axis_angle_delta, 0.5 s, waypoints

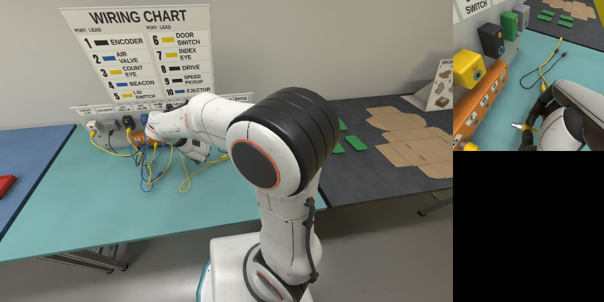R 545 232 900, 34 28 -89, 2 -95 -30, 0, tips 25 51 154, 26 79 157, 9 64 89, -14 61 80, -31 60 72. Base. Head -8 49. Camera 18 147 1495, 65 -9 -75, -14 -99 0

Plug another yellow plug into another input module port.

position: 5.2 2.7 -1.6; rotation: 0.10 0.18 -0.98 5.5; gripper: 0.0; thumb: 0.2 1.0 -0.4; index: 0.1 -0.9 -0.4; middle: 0.0 0.0 0.0; ring: 0.0 0.0 0.0; little: 0.1 -0.1 0.0
base: 0.0 0.0 0.0
head: 0.1 0.0
